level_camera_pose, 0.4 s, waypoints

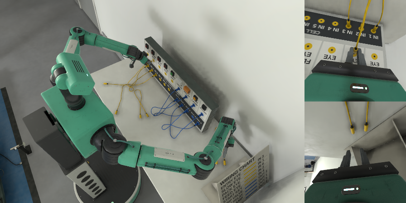R 420 1220 449, -9 77 -63, 99 0 -13, 30. L -19 1134 1154, 54 77 34, -54 0 84, 12. Base. Camera 2127, 0 82 57, 100 0 0
R605805362491577437599500487030 L495783539554577534446500584012 B500500500

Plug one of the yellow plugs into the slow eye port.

R605805362491577436599501487030 L497783539554577534446500584000
